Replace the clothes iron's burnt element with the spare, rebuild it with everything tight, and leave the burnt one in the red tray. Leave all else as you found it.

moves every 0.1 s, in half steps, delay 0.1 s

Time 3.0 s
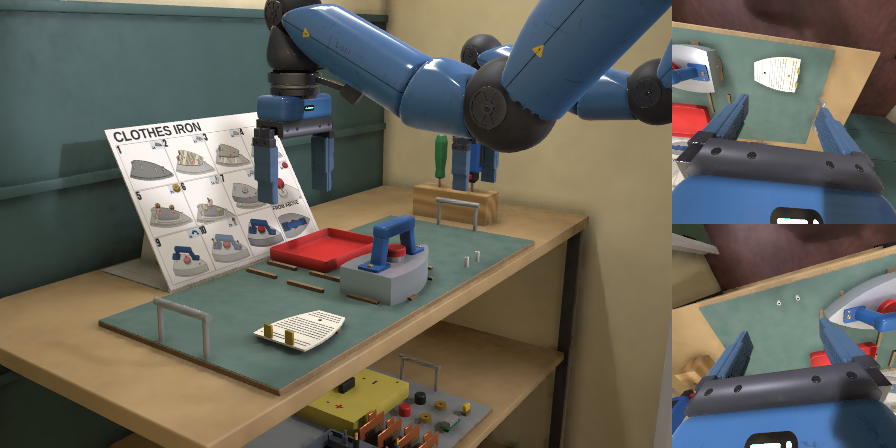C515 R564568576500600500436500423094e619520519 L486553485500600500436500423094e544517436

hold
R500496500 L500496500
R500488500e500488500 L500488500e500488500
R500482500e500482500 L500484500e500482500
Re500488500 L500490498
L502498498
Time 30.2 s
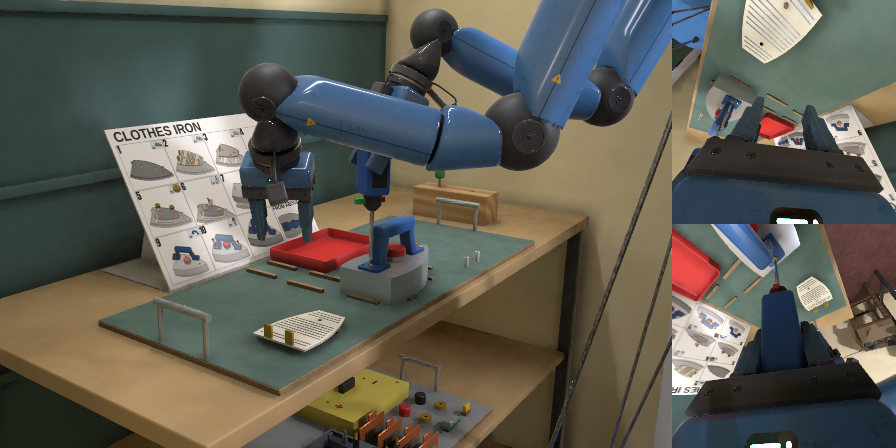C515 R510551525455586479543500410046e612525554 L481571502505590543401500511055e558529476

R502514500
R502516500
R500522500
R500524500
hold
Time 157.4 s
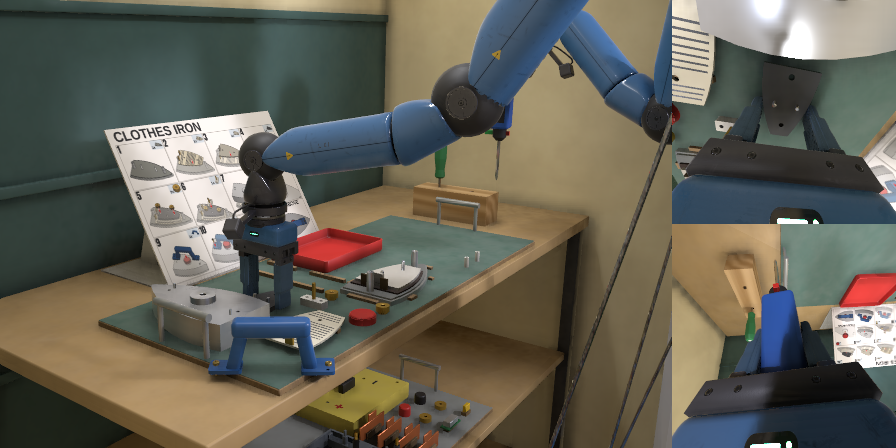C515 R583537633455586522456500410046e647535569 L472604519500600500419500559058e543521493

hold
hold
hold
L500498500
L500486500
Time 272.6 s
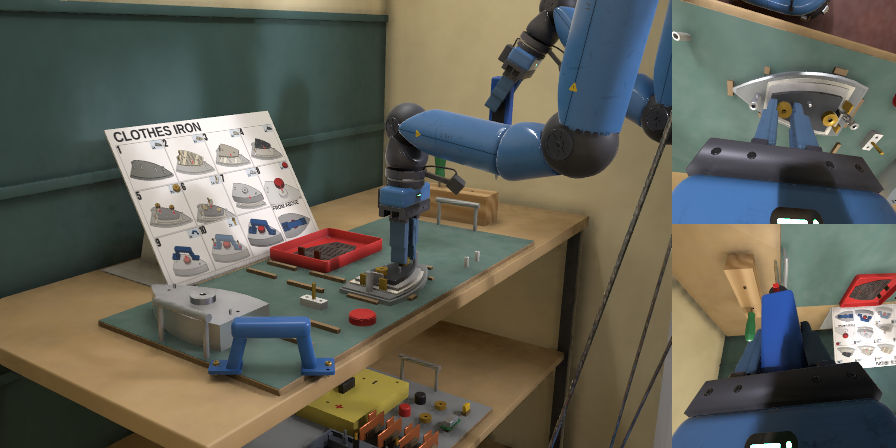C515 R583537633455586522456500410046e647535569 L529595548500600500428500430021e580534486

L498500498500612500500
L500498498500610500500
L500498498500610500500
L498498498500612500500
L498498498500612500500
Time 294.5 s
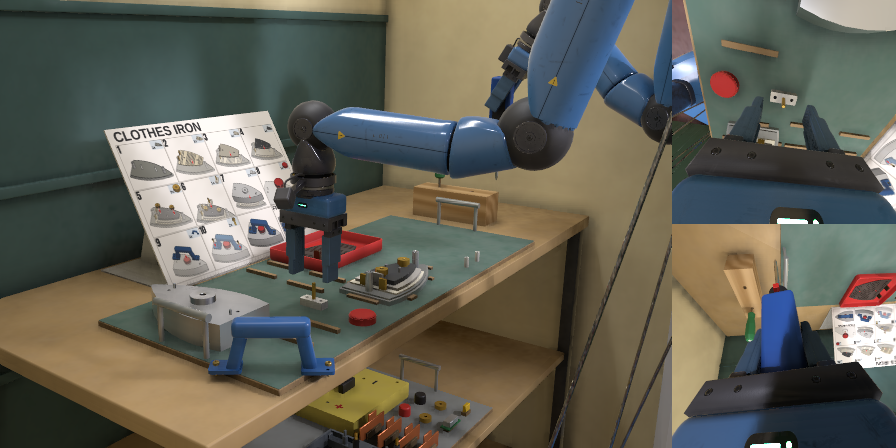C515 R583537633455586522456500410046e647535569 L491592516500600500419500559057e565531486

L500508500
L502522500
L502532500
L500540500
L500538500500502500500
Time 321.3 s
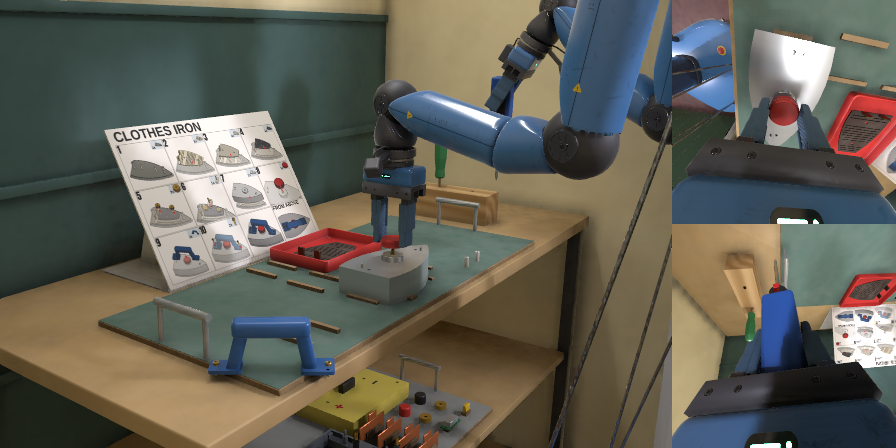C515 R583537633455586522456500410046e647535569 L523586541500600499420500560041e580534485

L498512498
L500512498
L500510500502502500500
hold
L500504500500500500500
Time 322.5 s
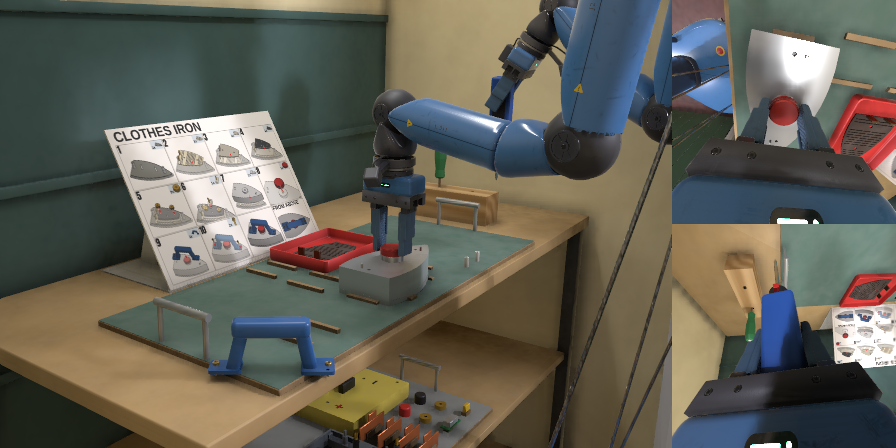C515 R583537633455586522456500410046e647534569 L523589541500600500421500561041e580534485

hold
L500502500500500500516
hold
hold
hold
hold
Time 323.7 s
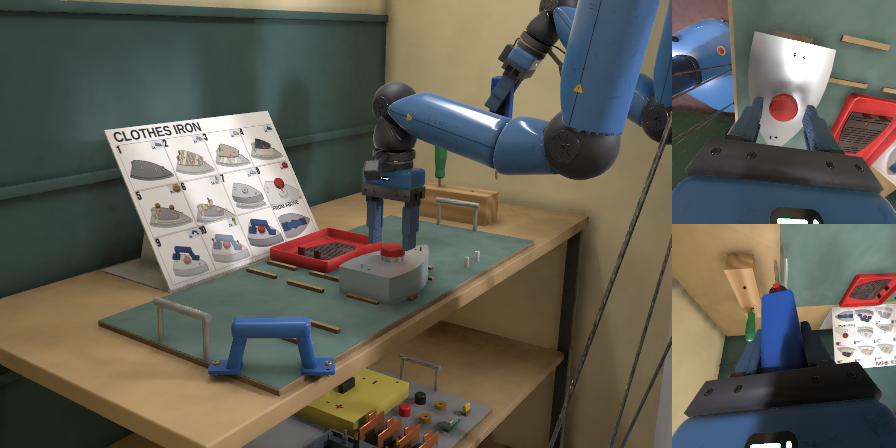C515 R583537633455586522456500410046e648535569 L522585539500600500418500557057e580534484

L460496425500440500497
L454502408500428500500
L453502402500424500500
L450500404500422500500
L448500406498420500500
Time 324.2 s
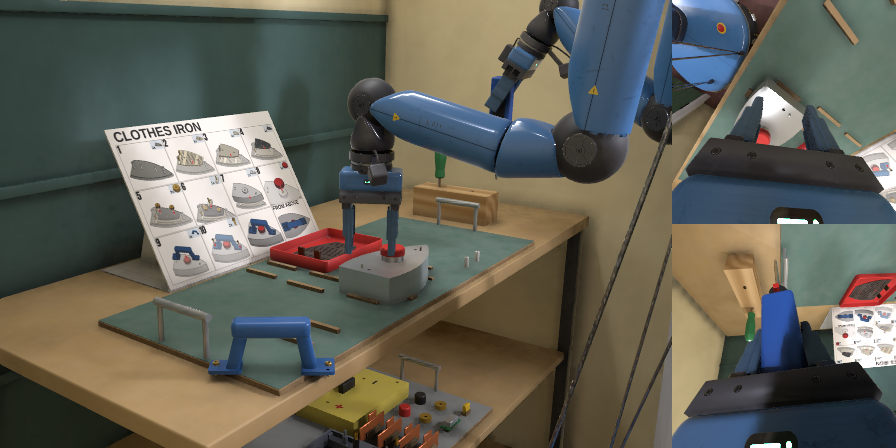C515 R583537633455586522456500410046e647535569 L510584517500600501400501498055e581534480

L446502405498420500500
L445502401498422502500
L443502399498422502500
L443502401498420500500
L445502401498420500500
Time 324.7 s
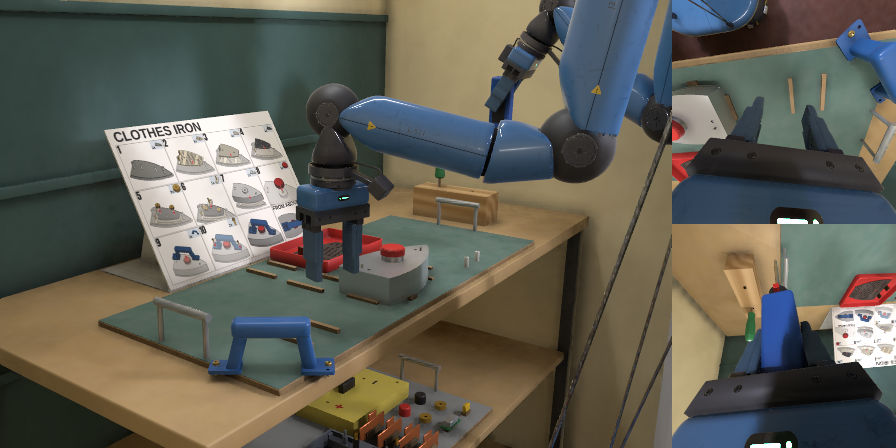C515 R583537633455586522456500410046e648535569 L495585490500600500429501429055e573533478

L446498403498422502500
L452498410500426502500
L457502419500434500500
L465502434498448500500
L473500455498464500500
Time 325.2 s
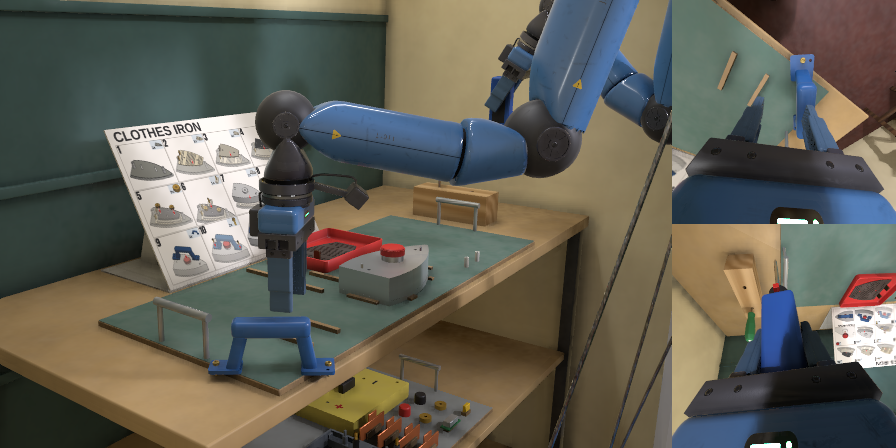C515 R583537633455586522456500410046e647535569 L482585466500600501490501401055e560530473

L485500474498478502500
hold
hold
L500498500
hold
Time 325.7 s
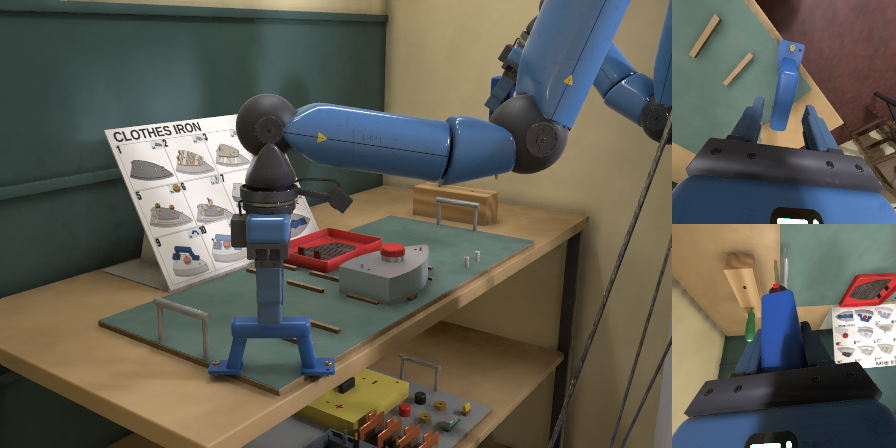C515 R583537633455586522456500410046e647535569 L479585461500600500504500400055e559530472

L500506500
L500520502
L502532504
L502536502
L500534500
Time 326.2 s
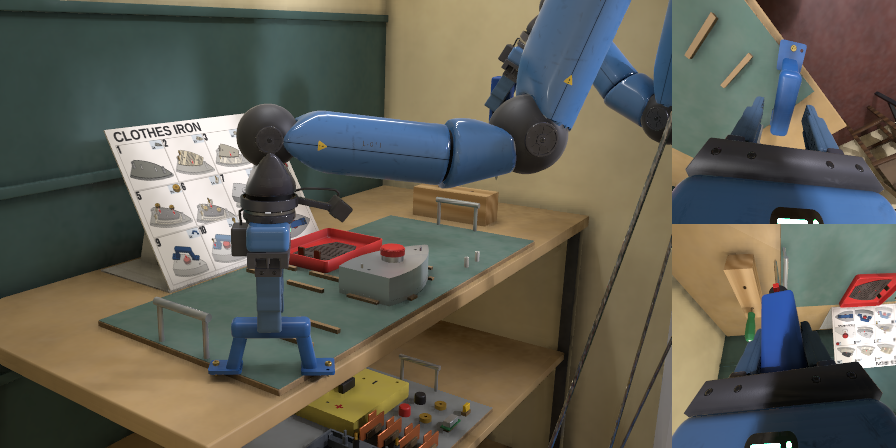C515 R582537633455587522456500410046e647535569 L479590462500600500504500400055e559530472

L500528498502502500500
L500518498
L500506500500500500500
L500500500
hold
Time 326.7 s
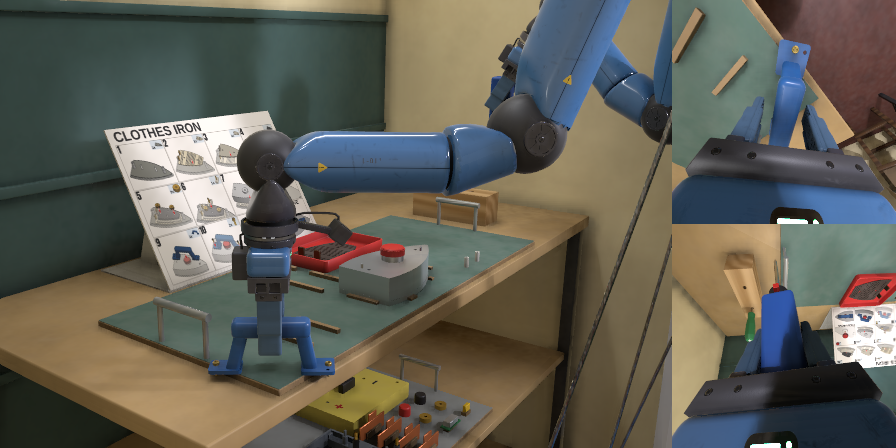C515 R582537633455586522456500410046e647535569 L479596461500600500503500400055e558530472

L500500500500500500460
L500498500500500500460
L500498500500500500460
L502500500500500500460
L502500500500500500468
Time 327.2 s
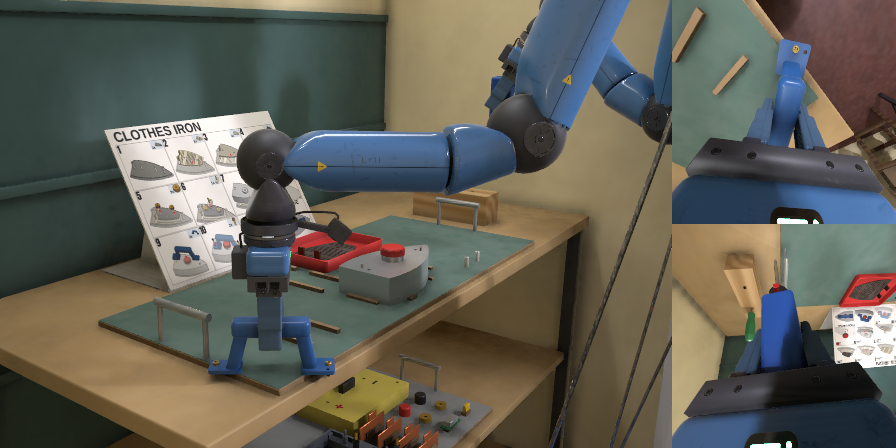C515 R583537633455586522456500410046e647535569 L479596462500600500503500400032e558530472

hold
L500498500
L500494498
L500488498
L500486500
L500490500
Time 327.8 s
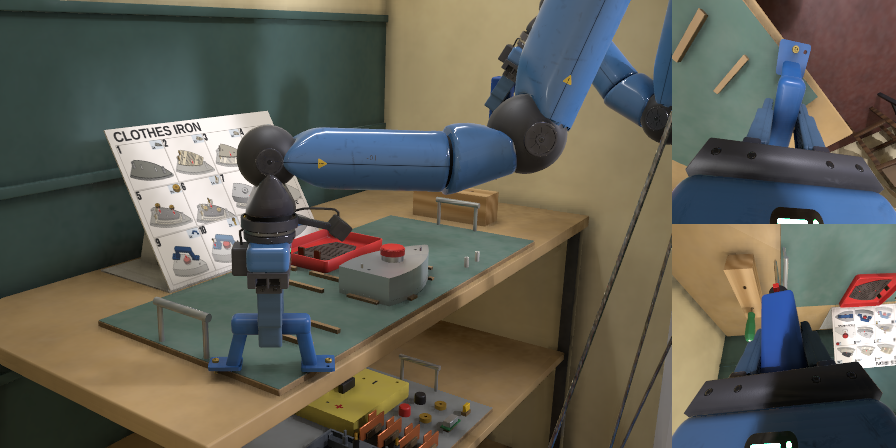C515 R582537633455587522456500410046e647535569 L479594461500600500503500400032e558530472

L500494500
hold
hold
L500484500
L500464498
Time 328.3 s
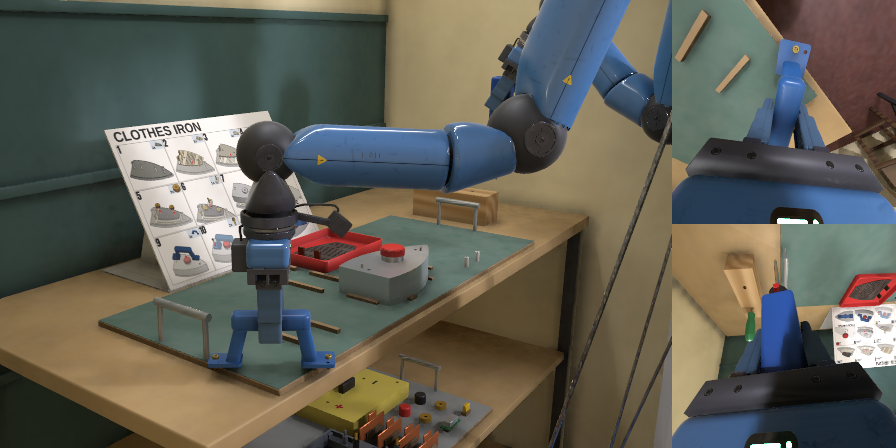C515 R582537633455587522456500410046e648535569 L479592462500600500503500400032e558530472

L502444498
L502432500
L502432504
L505440511500504500500
L515460528500522500500
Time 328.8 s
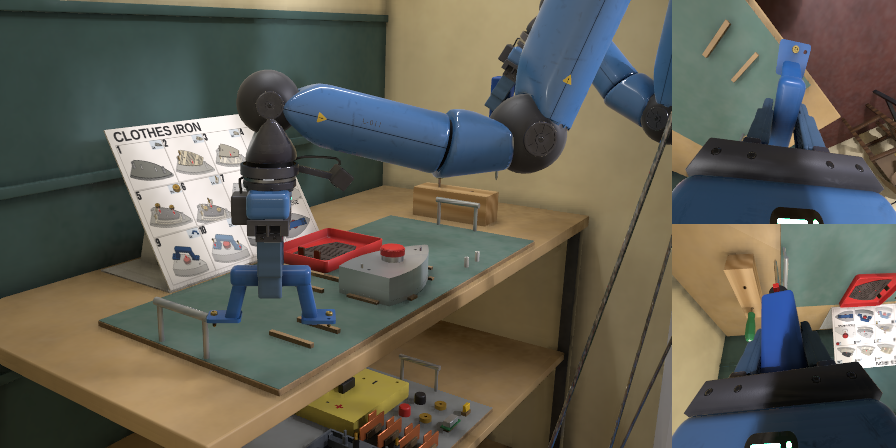C515 R583537633455586522456500410046e648535569 L480575463500600500502500400032e558530472

L529480547500542498500
L539490567500558498500
L545492582500568500500
L551496588500572500500
L552500590502574500500
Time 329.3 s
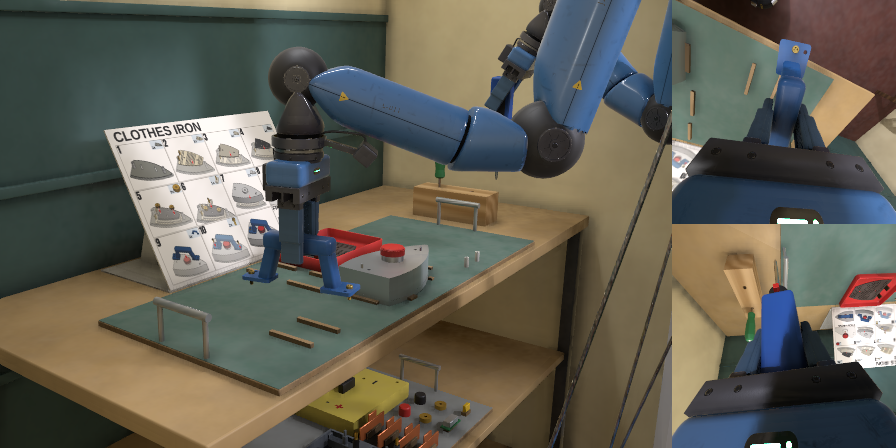C515 R583537633455587522456500410046e647535569 L490572482500600499449499414032e568533477

L550500590502574498500
L550498590500574498500
L550498592500574500500
L552498592502574500500
L552498594502576498500
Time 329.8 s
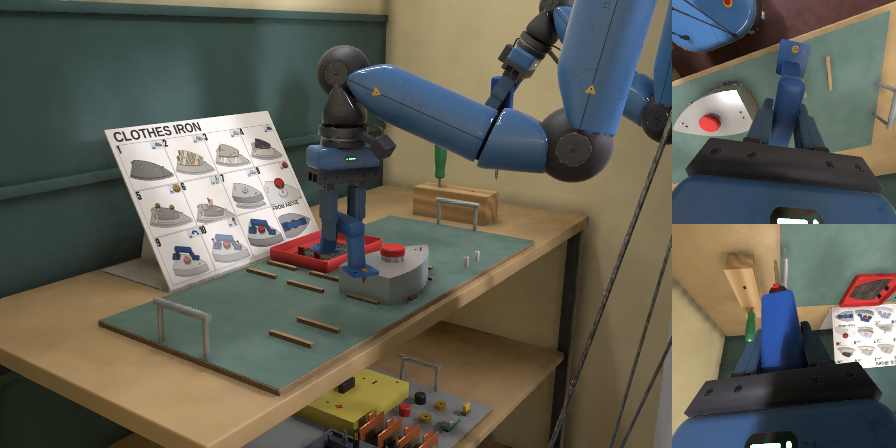C515 R582537633455587522456500410046e647535569 L505572507500600499405499469032e577534480

L552500596502574498500
L552500596502574500500
L552500592502574500500
L547500584500568498500
L540500575500560498500
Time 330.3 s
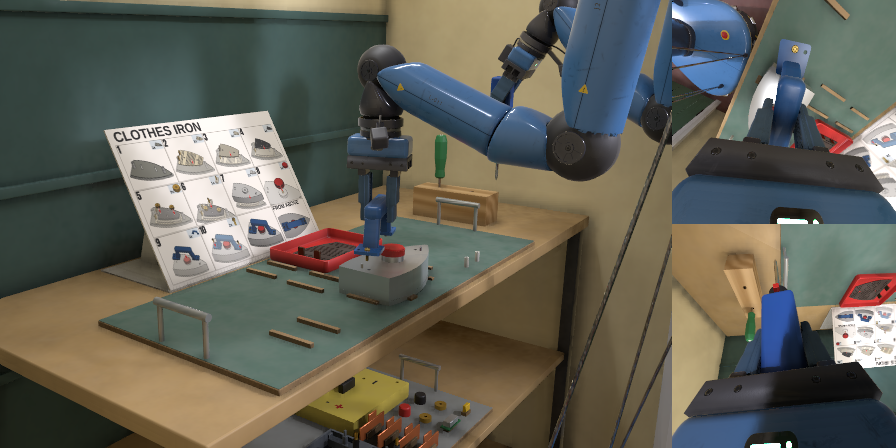C515 R583537633455587522456500410046e647535569 L519572532500600499407500538032e579534484

L530514558502548500500
L520532536502532500500
L510534517502514500500
L503528506502504500500
L500516502
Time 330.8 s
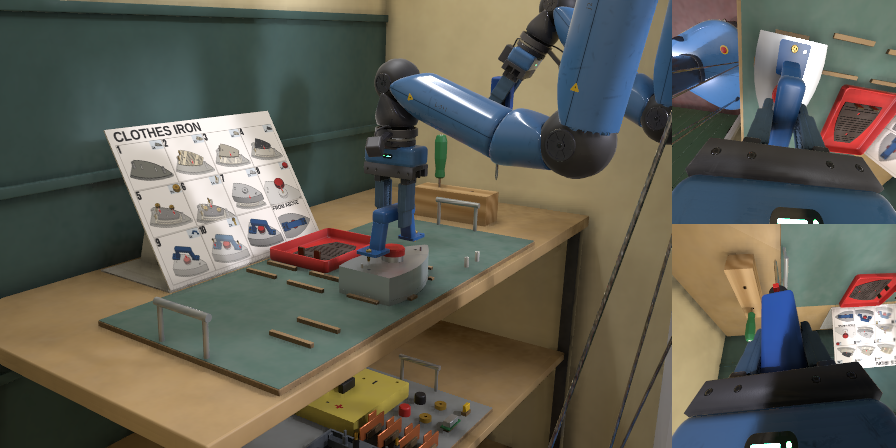C515 R583537633455587522456500410046e647535569 L524579542500600500421500561032e579534485

L500504500
hold
hold
L502502498
L502506498
L500510498500498500500
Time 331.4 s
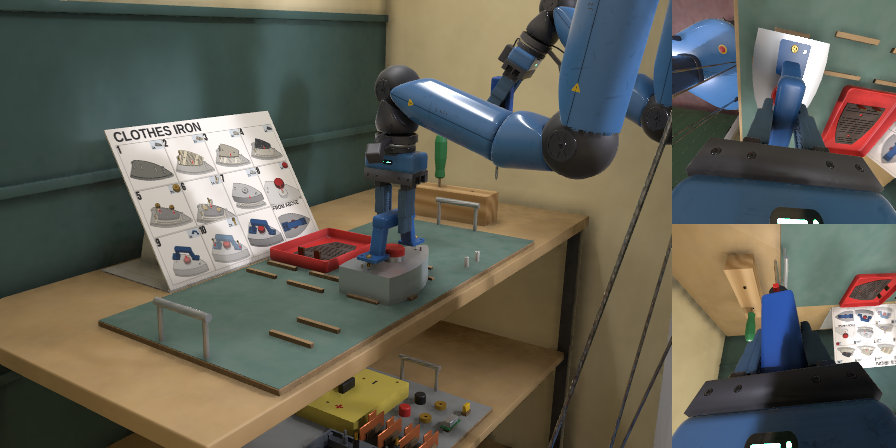C515 R583537633455587522456500410046e647535569 L524580542500600500421500561032e580534485

L500510498
L500510498
L502508500
L500506500
L500500500
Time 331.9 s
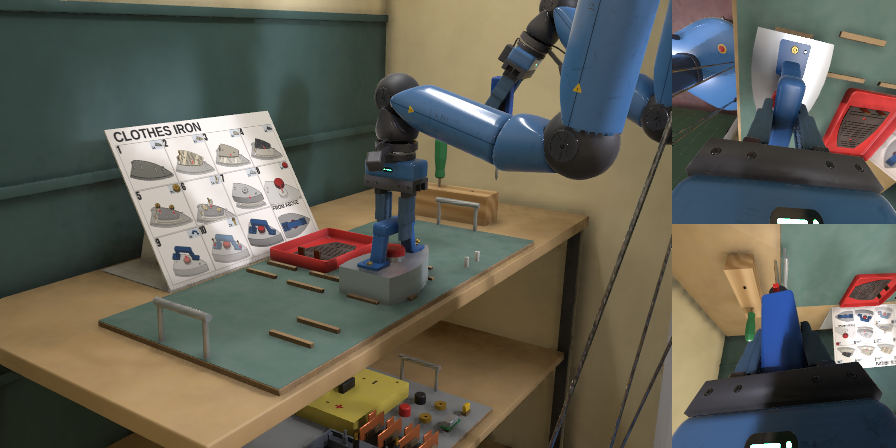C515 R583537633455586522456500410046e648535569 L524583542500600500420500560032e580534485

hold
hold
L500502500
L500506500
hold
hold
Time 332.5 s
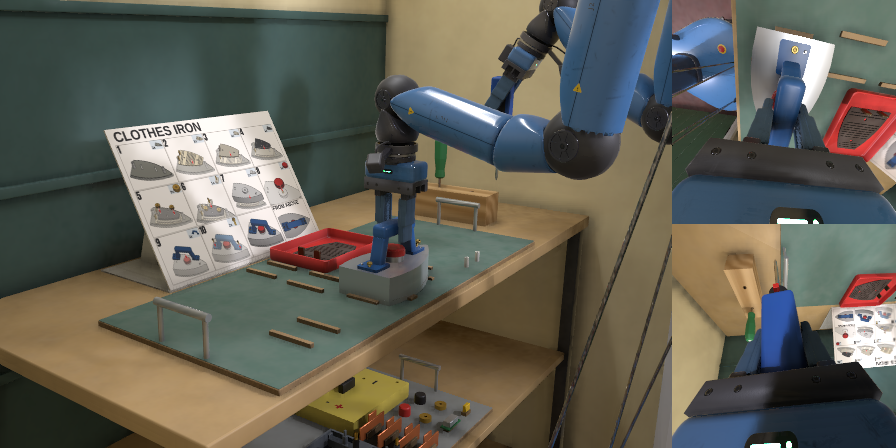C515 R583537633455586522456500410046e648534569 L524584542500600500420500560032e580534485

L500502500500500500523
hold
hold
hold
hold
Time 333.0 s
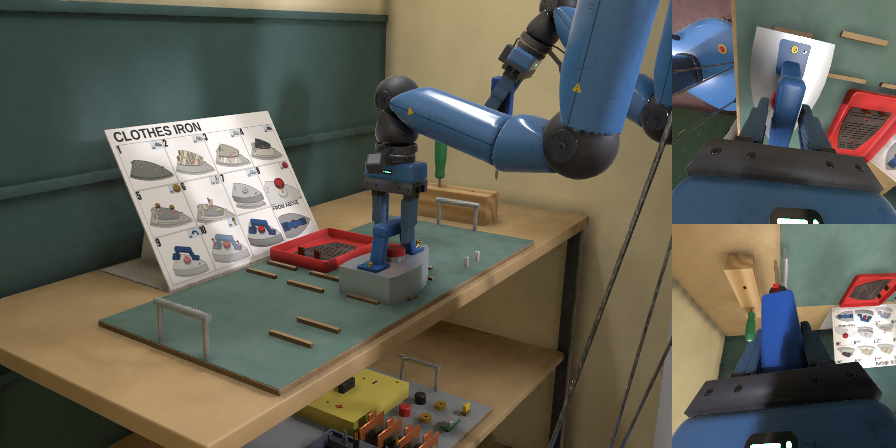C515 R583537633455587522456500410046e648535569 L524584542500600500420500560055e580534485

hold
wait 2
R491496489500498500500 L502482498
R477498475500496500500 L502464498500500500521
R462498458500494500500 L504450504504498498500
R450498444500492502500 L506442517511496495500
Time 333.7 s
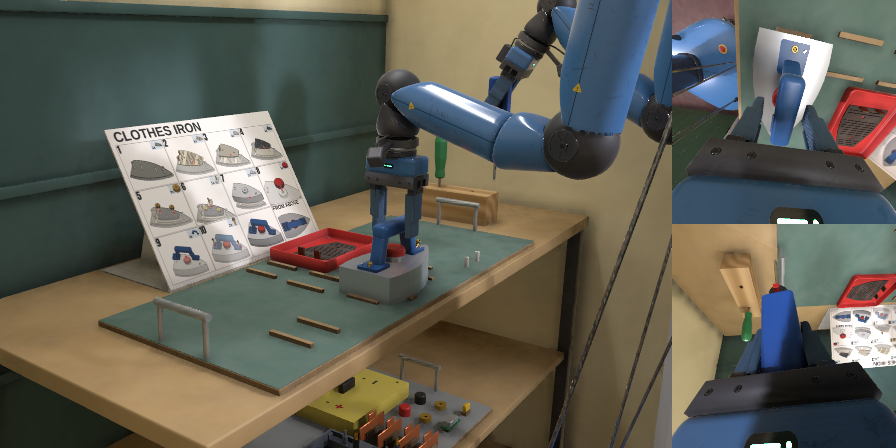C515 R579537630455587521458500409046e647535568 L524579542500600500420500560055e580534485

R439498435500490502500 L516444538528490485500
R431498430500488500500 L526450559547482477500
R428498428500488500500 L530450570555478476500
R428500426498488502500 L532448572555478474500
R430500424498488502500 L532448572555478472500
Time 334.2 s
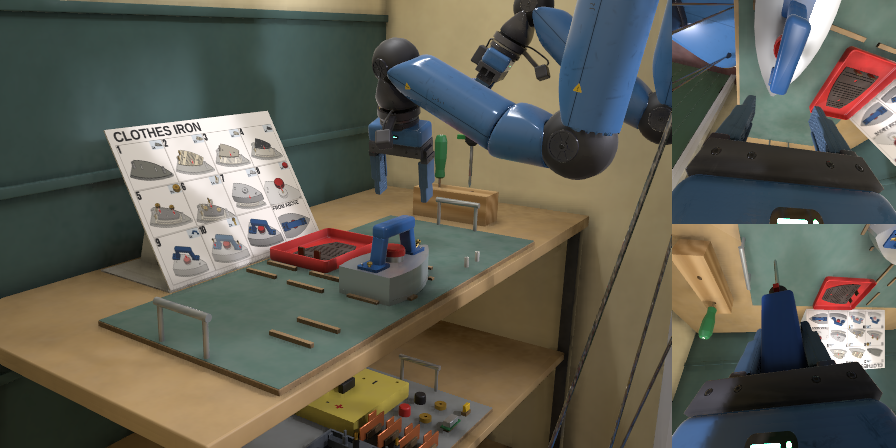C515 R561538611453586517467500406046e643534568 L530564556513592536412494547076e580534483

R430500422500488500500 L532446572557478474500
R437498433500490500500 L532446570555478474500
R445498448500492500500 L529446564553480476500
R462498464500492502500 L521458551542484481500
R479498475 L514472536530488487500
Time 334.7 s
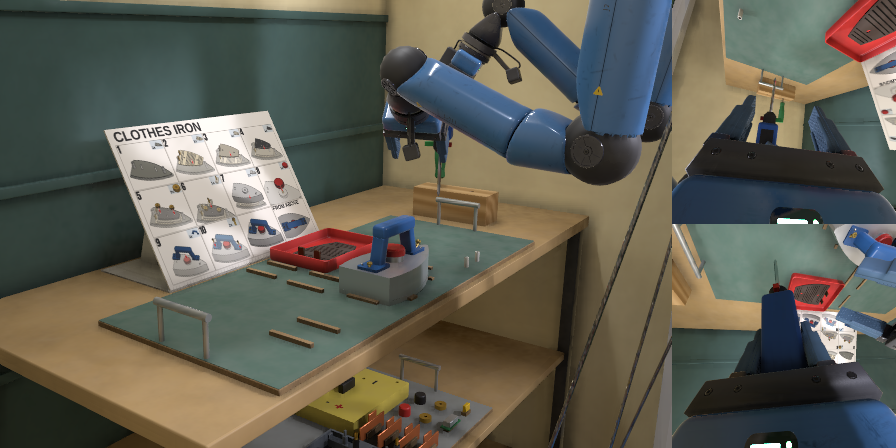C515 R543538594451586513475501403046e635533568 L539550574521559578404498527076e586535478

R491498489498498500500 L508486519515494494500
hold
R502498500500500500500
hold
L502500500
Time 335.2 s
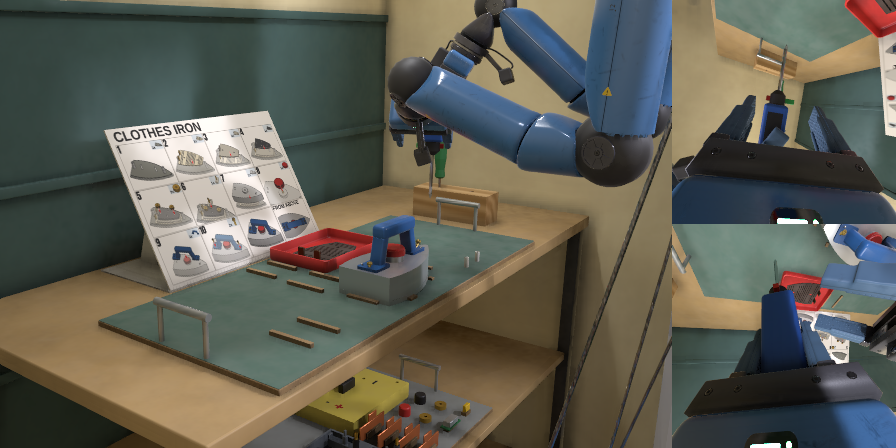C515 R541538592451586511477500403046e634533568 L540547578520550584403500523076e587535477

L505504509
L510508519
L513516532
L514522540
L513524546
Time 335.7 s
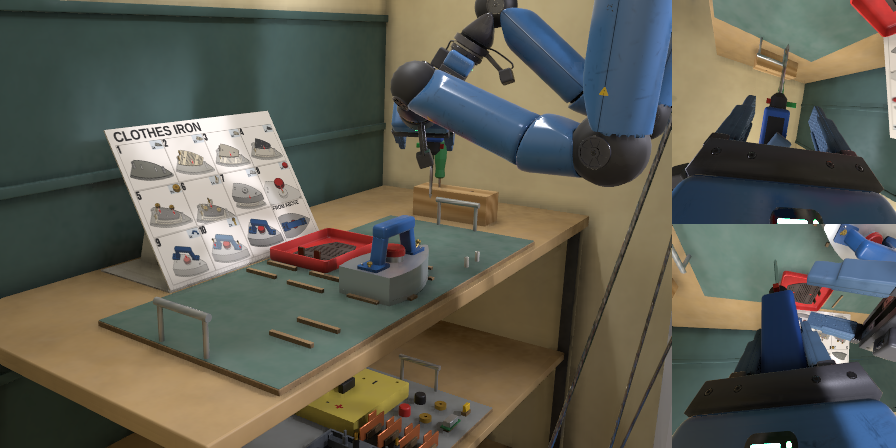C515 R542538591451586512477500403046e634533568 L542550583520550584403500523076e586535479

L511526546
L510522537
L509514527
L511506511
L514500500
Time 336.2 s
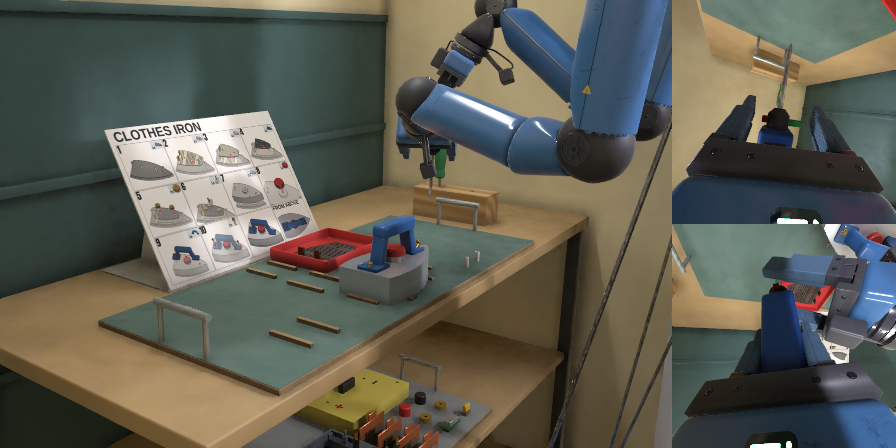C515 R541538592451586512477500403046e634533568 L545556593520550584403500523076e584534482

L517498494
L517498494
L517498496
L514498498
L510498499
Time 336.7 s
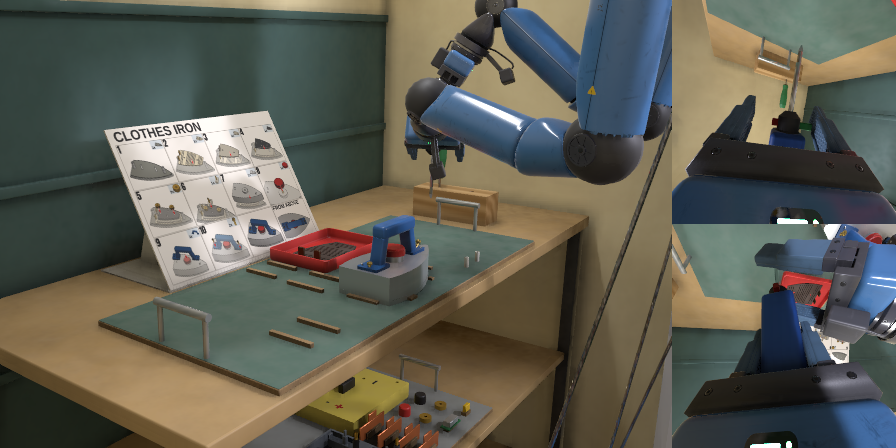C515 R542538591451587512477500403046e634533568 L549556592520550584403500523076e586535479

L502498496
L489492487
L479484472
L475472451
L471464434
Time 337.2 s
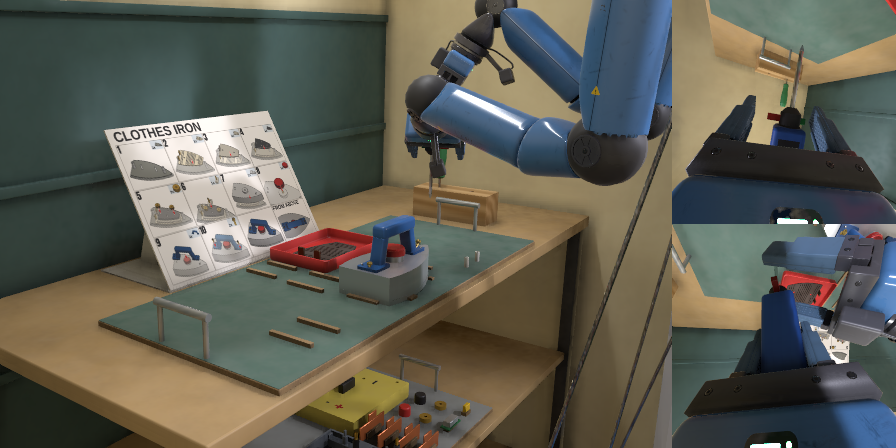C515 R541538592451586511477500403046e634533568 L546553588520550584403500523076e587535477

L460472425498500500500
L446488422496500502500
L434500422494500501500
R500498498 L426512425494500501500
R496500483500498500500 L424516427492500501500
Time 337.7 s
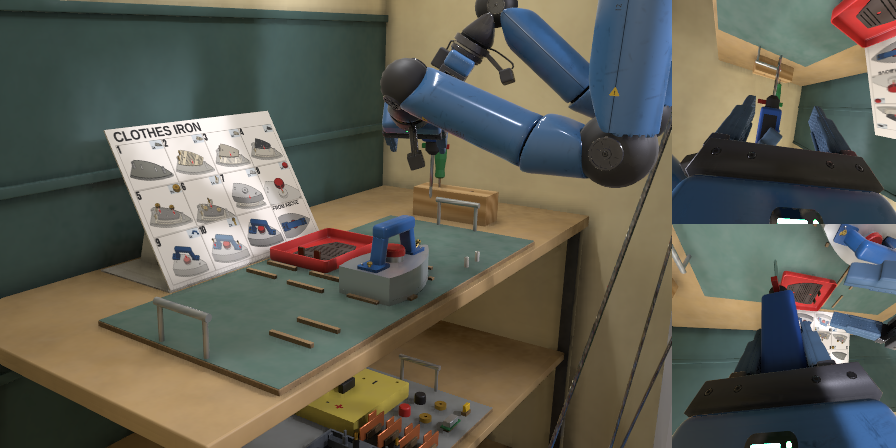C515 R542538591451586512477500403046e634533568 L532549567519553583403500523076e587535477

R492502463 L424516427492500501500
R489508438500496500500 L426516425492500503500
R485512418500492500500 L428516426492500503500
R483512403500492502500 L430516424492500501500
R479510399500492502500 L432518424492500501479
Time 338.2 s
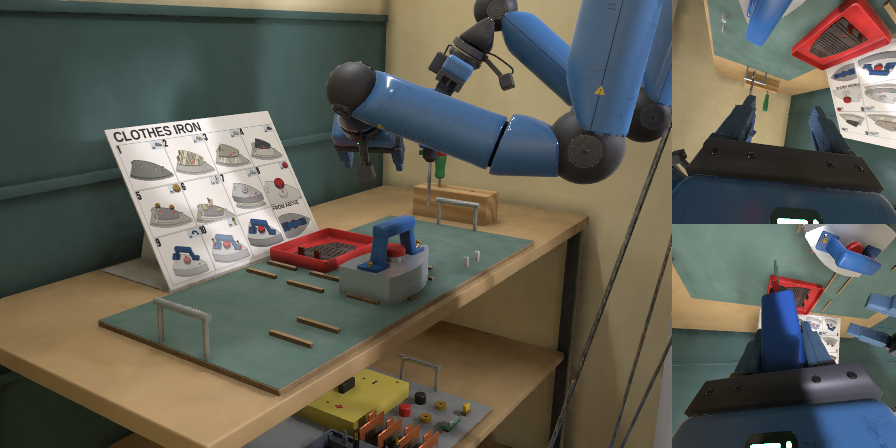C515 R538541576450586510481500402046e635533564 L512553547519559579403500523076e576534479

R478516411500492500500 L438524425485498504500
R476518429 L442528425477496506500
R479516453 L442532423471494505500
R485512472 L442536421467492504500
R491506487 L445538417465490506500
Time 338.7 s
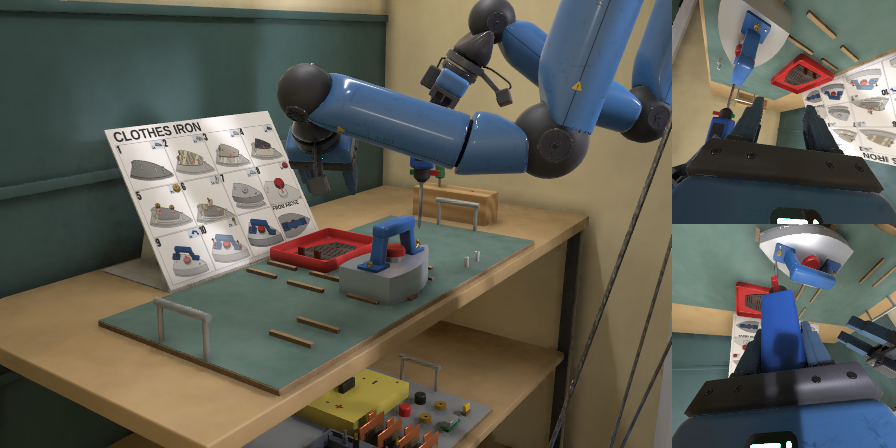C515 R532546557450586508485500401046e632532561 L495561526514573567402501519055e565532478

R498500496500498500500 L445536415465490506500
R502496500 L450532422469492505500
L459528431473494505500
L470522448479496504500
L481514468488498503500
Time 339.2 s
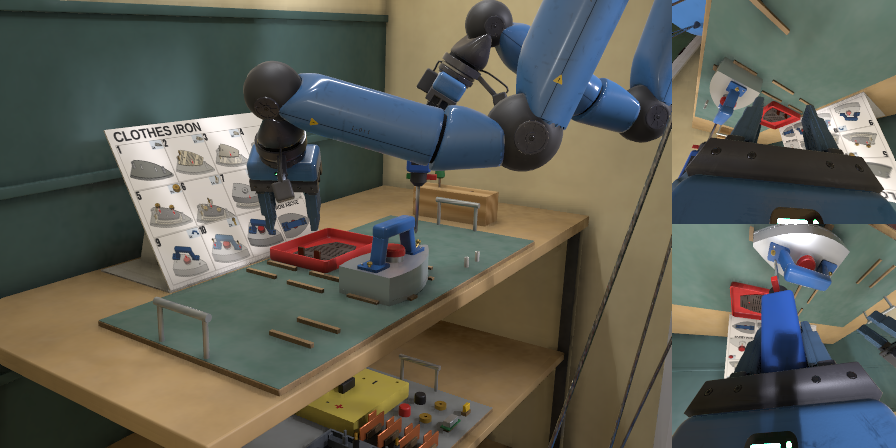C515 R531546556450586507486500401046e631532561 L482570505506589546401501512055e557529477

L492506483494498503500
hold
L502500500498500500500
hold
R502500500 L500498500
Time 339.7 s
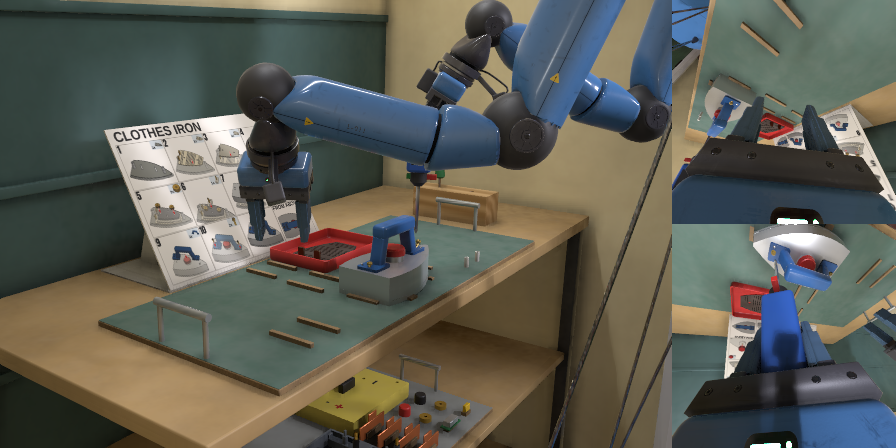C515 R531546556450586507486500401046e631532561 L480571502505591542401500511055e557529476

R504504502
R506508503
R508510501
R508508499
R504508496
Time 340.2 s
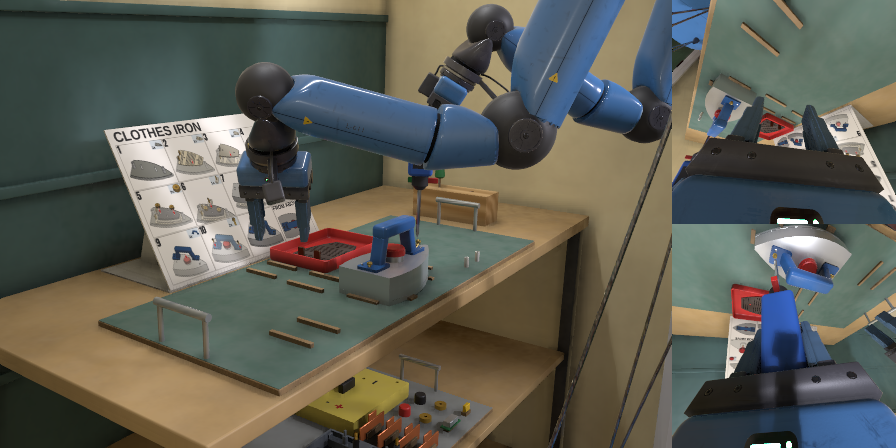C515 R532549556450586507486500401046e634533561 L480571502505591542401500511055e557529476

R500506498
R500506500
R500506500
hold
R500504502
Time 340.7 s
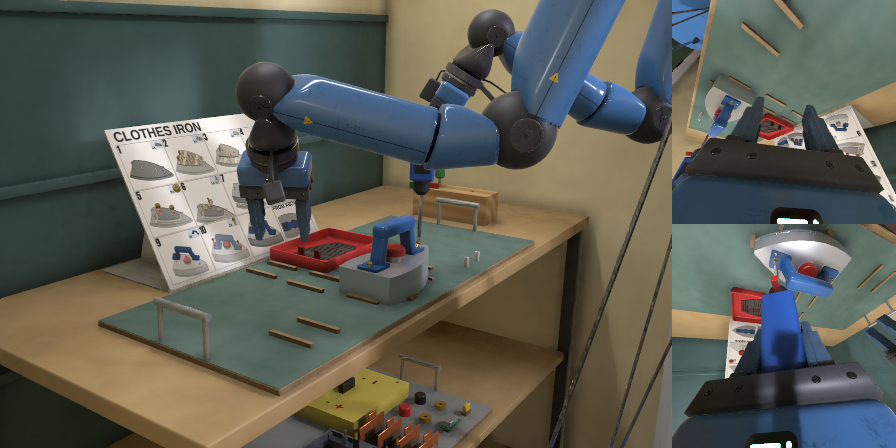C515 R533550556450586507486500401046e634533561 L480571502505591542401500511055e557529476

R498504504
R494504503
R493504505
R493504505
R491504505
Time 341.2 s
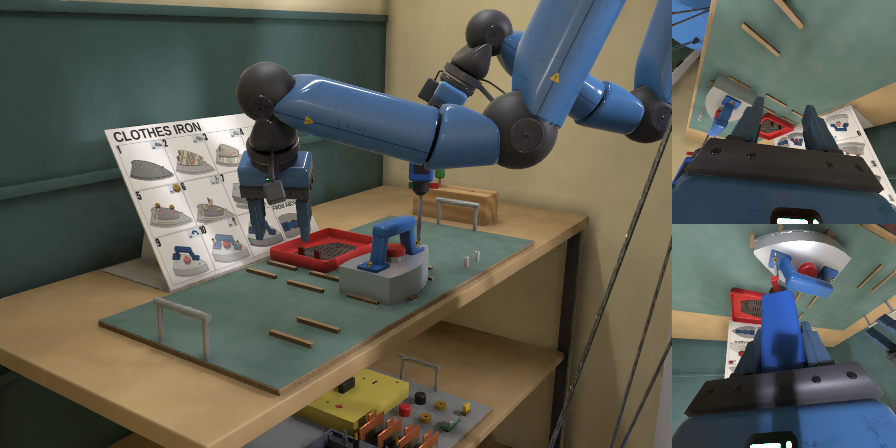C515 R532550556451587506486499401046e633533561 L480571502505591542401500511055e557529476

R491504507
hold
R498500502
hold
R502500500
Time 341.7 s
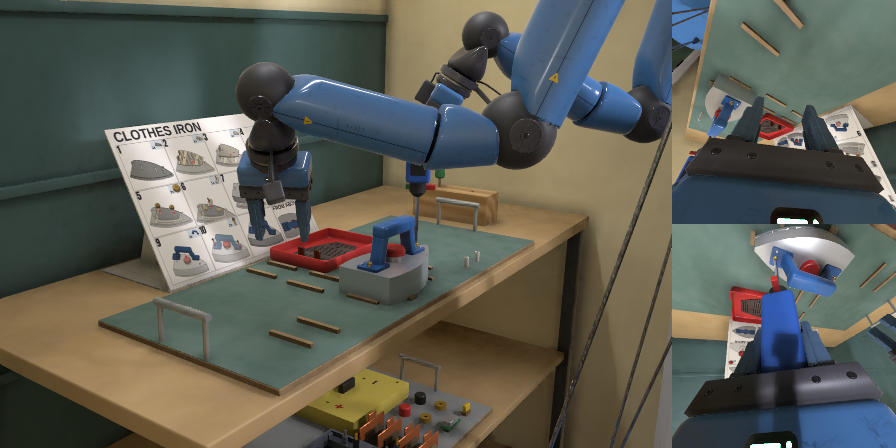C515 R531551557451587507486500401046e632533561 L480571502505591542401500511055e557529476

R504502498
R502504498
hold
R500504500
hold
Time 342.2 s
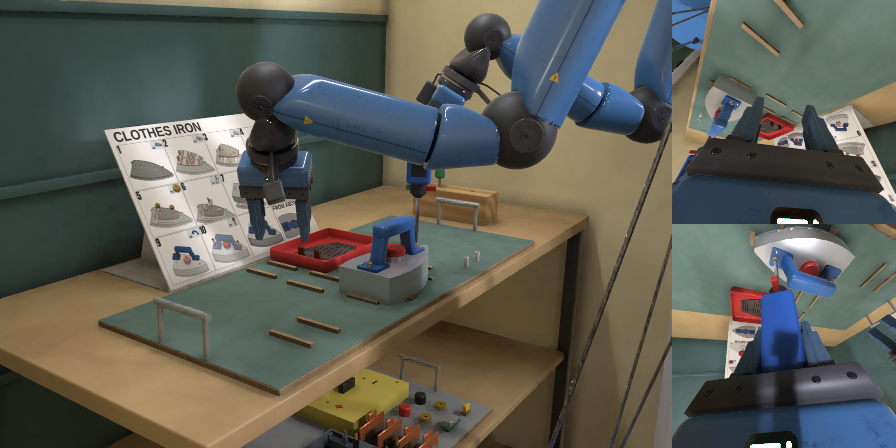C515 R531552556450586507486500401046e634533561 L480571502505591542401500511055e557529476

hold
R502508500
R502514500
R502518500
R500522500
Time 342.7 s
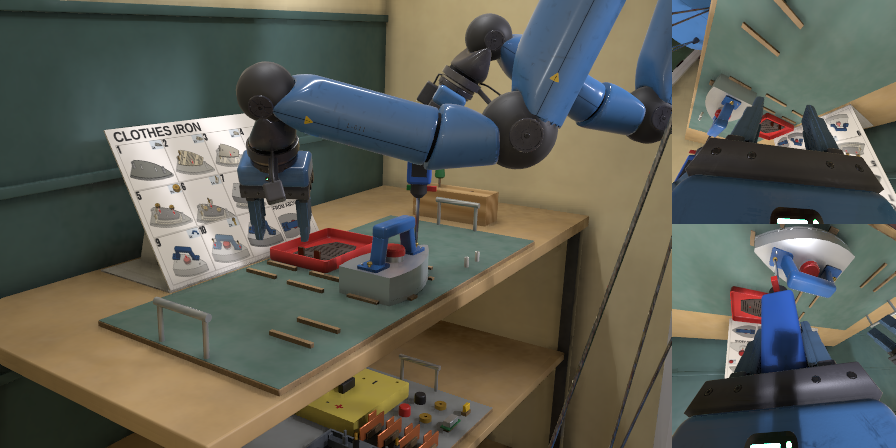C515 R532552556449586508486500401046e634533561 L480571502505591542401500511055e557529476

R498522502
R498524502
hold
hold
R498524502
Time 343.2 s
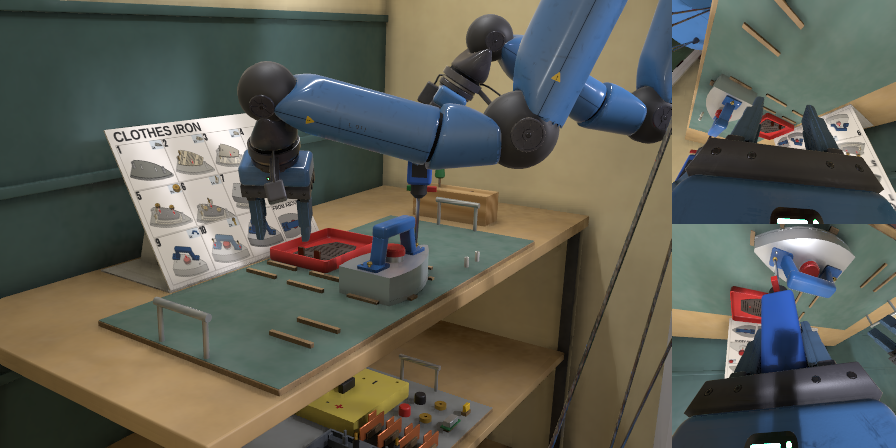C515 R532552556449586508486501401046e634533561 L481571502505591542401500511055e557529476

hold
R498524502
hold
R498524502
hold
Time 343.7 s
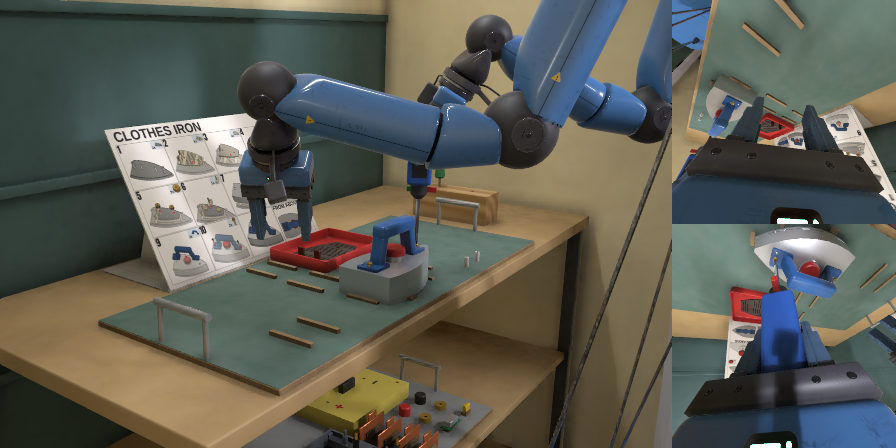C515 R531552556449586508486501401046e634533561 L481571502505591542401500511055e557529476

R500524502
R500524502
hold
R498524502
hold
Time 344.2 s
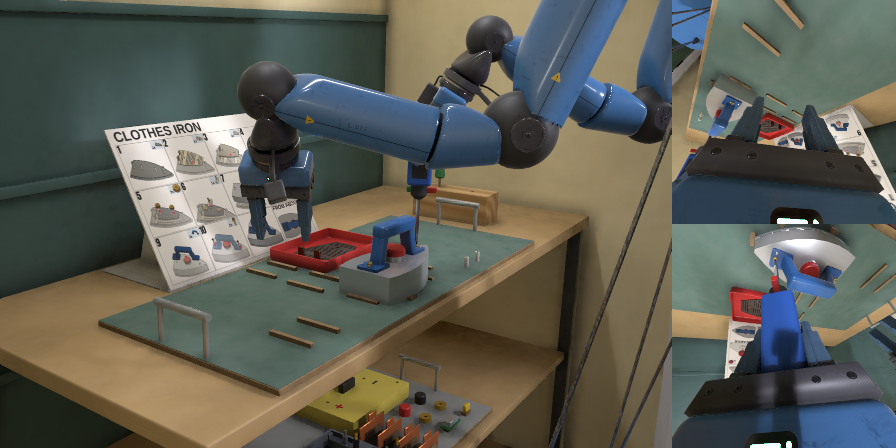C515 R532552556449586508486501401046e634533561 L481571502505591542401500511055e557529476

hold
hold
hold
hold
hold
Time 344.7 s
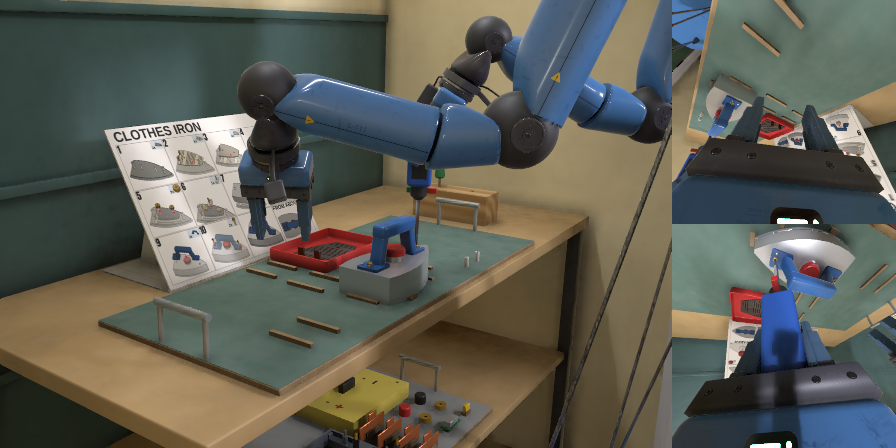C515 R531553556449586508486501401046e634533561 L481571502505591542401500511055e557529476

hold
R500522502498502500500
hold
R498524502
hold
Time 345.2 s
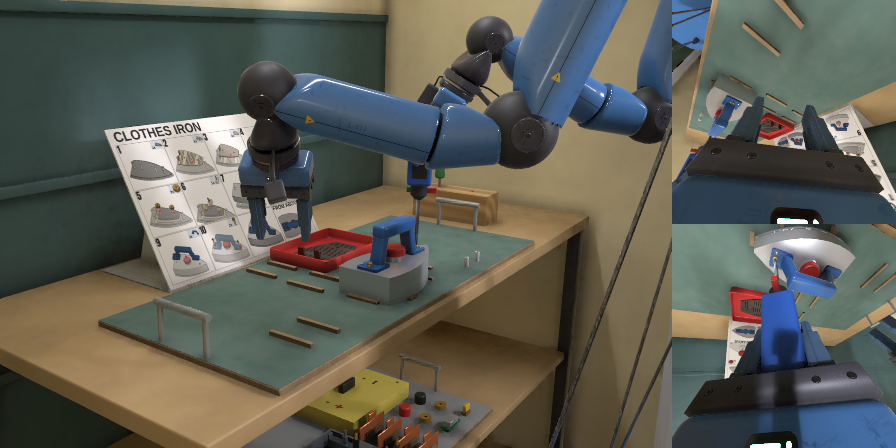C515 R531552556449586508486500401046e634533561 L481571502505591542401500511055e557529476

hold
hold
hold
hold
hold
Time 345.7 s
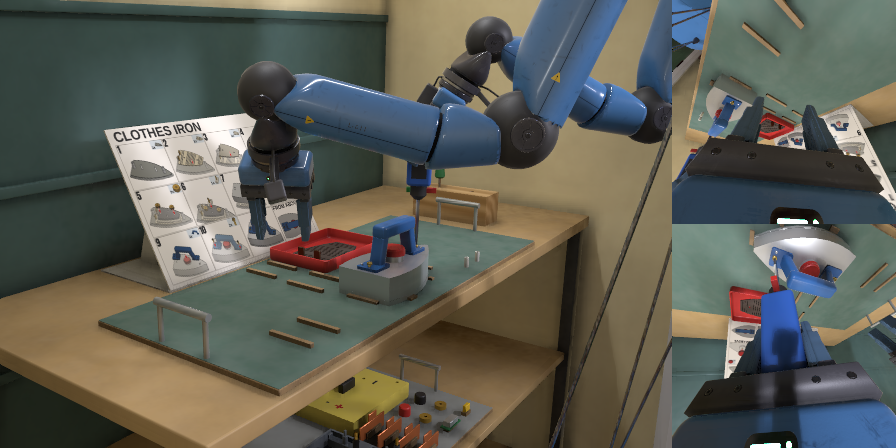C515 R531553556448585508486501401047e634533561 L481571502505591542401500511055e557529476

hold
hold
hold
R502524500
hold
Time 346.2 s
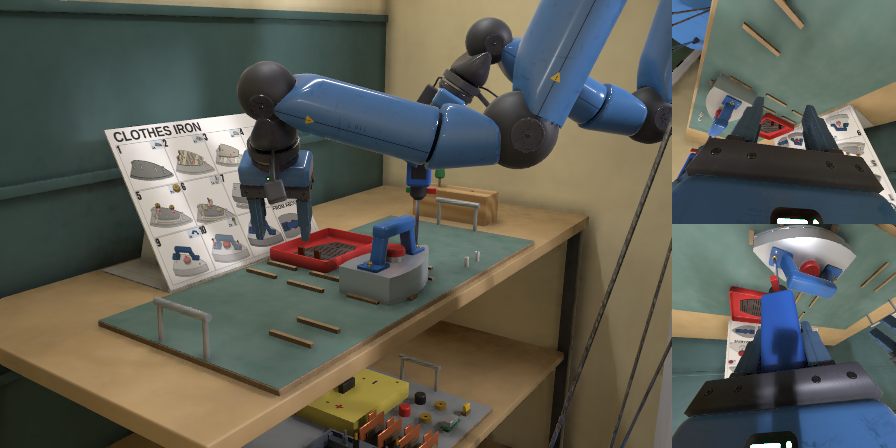C515 R531553556448585507486500401046e634533561 L481571502505591542401500511055e557529476

hold
hold
hold
R500522502
R500506502
